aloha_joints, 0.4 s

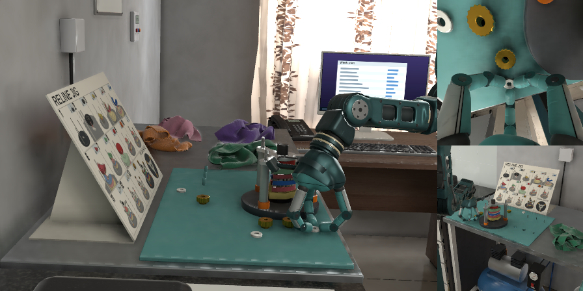R joints -24 -10 106 11 -57 162, 356 140 7, 0 0 -100, -78 -62 0, 16, tips 0 -18 136, 13 8 136, -14 8 136. Torso joints 844. Base. Camera 530 1129 400, 2 -97 -23, -100 -3 3
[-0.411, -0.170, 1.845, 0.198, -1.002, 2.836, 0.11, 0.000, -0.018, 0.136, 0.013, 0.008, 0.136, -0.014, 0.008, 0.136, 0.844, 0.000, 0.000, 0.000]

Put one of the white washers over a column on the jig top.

[-0.376, -0.143, 1.948, 0.191, -1.132, 2.854, 0.01, 0.000, -0.014, 0.134, 0.007, 0.005, 0.132, -0.008, 0.005, 0.132, 0.844, 0.000, 0.000, 0.000]
